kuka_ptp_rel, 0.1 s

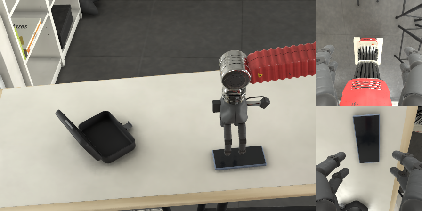R joints 36 129 -22 115 -55 82 88, 334 -514 101, 1 1 -100, -14 99 0, 88, tips 18 -52 147, 18 52 147, -18 52 147, -18 -52 147. L joints 120 10 -69 84 -72 115 -8, 471 -10 192, 0 0 -100, 0 -100 0, 126, tips 18 74 147, 18 -74 147, -18 -74 147, -18 74 147. Torso joints 269. Camera 328 438 1179, 14 -69 -71, -99 -12 -8

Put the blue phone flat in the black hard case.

R: PTP_REL {A1 0.93, A2 0.17, A3 -1.58, A4 1.20, A5 -0.74, A6 -0.93, A7 -0.32}
R: GRIP(86.9)
R: SET_thumb({thumb_x 0.0, thumb_y -4.6, thumb_z -1.0})
R: SET_index({index_x 0.0, index_y 10.9, index_z 0.0})
R: SET_middle({middle_x 0.0, middle_y 10.9, middle_z 0.0})
R: SET_ring({ring_x 0.0, ring_y -10.9, ring_z 0.0})
